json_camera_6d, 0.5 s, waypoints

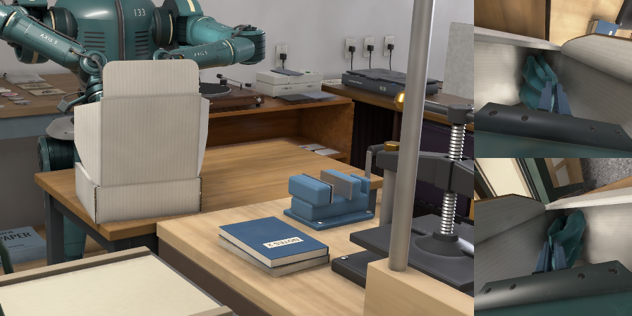R -251 -9 1580, 31 91 -28, -34 38 86, 7. L -153 -17 1621, 12 92 -37, 33 -39 -86, 7. Base. Camera 561, 4 -96 -27
{"right": {"position": [-0.251, -0.009, 1.580], "rotation": [-0.889, 0.167, -0.426, -0.341, 0.378, 0.861], "gripper": 0.007}, "left": {"position": [-0.153, -0.017, 1.621], "rotation": [0.935, 0.017, 0.353, 0.332, -0.385, -0.861], "gripper": 0.007}, "base": [0.000, 0.000, 0.000]}

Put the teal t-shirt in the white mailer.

{"right": {"position": [-0.282, 0.028, 1.656], "rotation": [-0.898, 0.172, -0.405, -0.386, 0.135, 0.913], "gripper": 0.007}, "left": {"position": [-0.183, 0.020, 1.698], "rotation": [0.925, 0.031, 0.379, 0.380, -0.148, -0.913], "gripper": 0.008}, "base": [0.000, 0.000, 0.000]}
